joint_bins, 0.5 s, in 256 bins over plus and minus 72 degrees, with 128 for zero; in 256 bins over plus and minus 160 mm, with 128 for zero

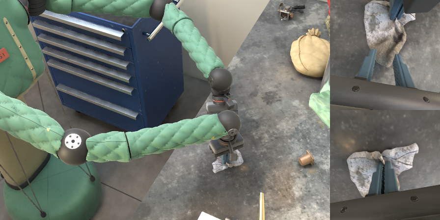R joints 74 0 -78 46 70 -87 83, 987 114 13, 0 -1 -100, -63 -78 1, 2. L joints 65 43 -71 85 83 -59 -22, 939 204 41, 28 -45 -85, -85 -53 0, 32. Torso joints 706. Camera 1302 -731 1310, -37 56 -75, 87 48 -7

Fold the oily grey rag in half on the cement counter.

128 128 128 128 128 128 128 0 128 128 128 128 128 128 128 74 128
